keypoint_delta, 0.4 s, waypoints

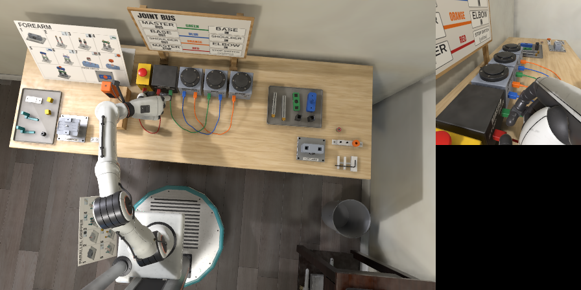R -274 1346 424, 7 83 56, 99 0 -12, 8, tips 25 45 154, 26 85 157, 9 64 89, -13 61 80, -32 59 72. Base. Camera 2205, 0 99 14, 100 0 0

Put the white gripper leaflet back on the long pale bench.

R509463451505502499496501500t500503500i500500499m499499513r499497508l502498507
